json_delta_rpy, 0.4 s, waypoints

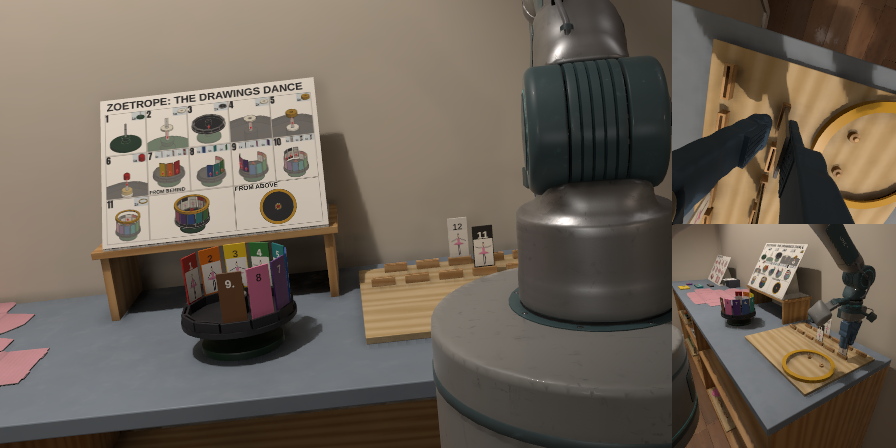R 686 -120 811, 0 0 -100, -100 0 0, 15. Base. Camera -696 223 1213, 97 4 -23, 1 -99 -11

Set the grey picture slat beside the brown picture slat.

{"arm": {"position": {"x": 0.1, "y": 0.1, "z": -0.1}, "grip": 0.00}, "base": {"forward": 0.1, "left": 0.1, "turn_left": 0.0}}
